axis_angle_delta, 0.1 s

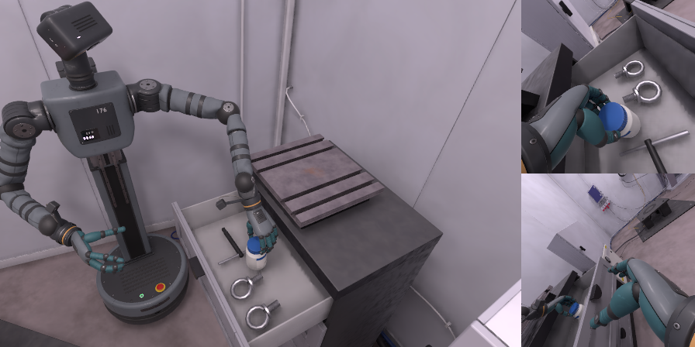R 427 -45 231, 27 95 -14, 96 -28 -6, 96, tips 15 -12 123, 21 102 125, 4 107 125, -13 107 121, -28 104 102. L 540 350 125, -3 0 -100, -99 -12 3, 52, tips 14 -12 124, 21 -80 126, 4 -78 125, -12 -72 122, -28 -74 109. Camera 1119 -20 1017, -64 41 -65, 50 86 4

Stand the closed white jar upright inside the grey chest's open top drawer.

right position: 0.0 0.0 0.0; thumb: 0.0 0.0 -0.1; index: 0.0 0.4 -0.2; middle: 0.0 0.0 0.0; ring: 0.0 0.0 0.0; little: 0.0 0.0 0.0
left position: 0.0 0.1 -1.1; rotation: 0.61 -0.79 0.02 0.2; gripper: 3.6; thumb: 0.5 -4.1 -1.1; index: -0.1 2.7 -0.6; middle: 0.1 1.4 -0.4; ring: 0.0 0.0 0.0; little: 0.0 0.0 0.0
